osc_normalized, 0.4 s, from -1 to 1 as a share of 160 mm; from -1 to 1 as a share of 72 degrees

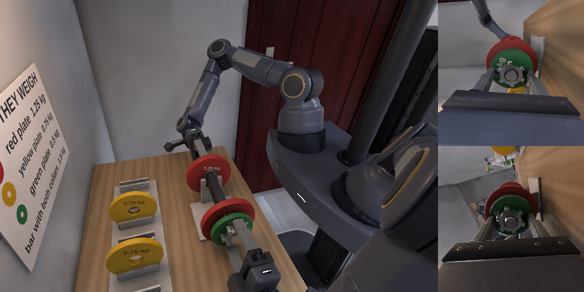R 401 -104 84, 0 100 0, -15 0 -99, 68. L 402 144 85, 0 -100 0, 15 0 -99, 68. Base. Camera 542 418 521, -27 -78 -57, -95 30 4

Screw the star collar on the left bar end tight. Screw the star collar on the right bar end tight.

[0.001, -0.004, 0.000, 0.005, -0.453, 0.000, -0.24, 0.000, 0.001, -0.003, -0.002, 0.447, -0.001, -0.24, 0.000, 0.000, 0.000]
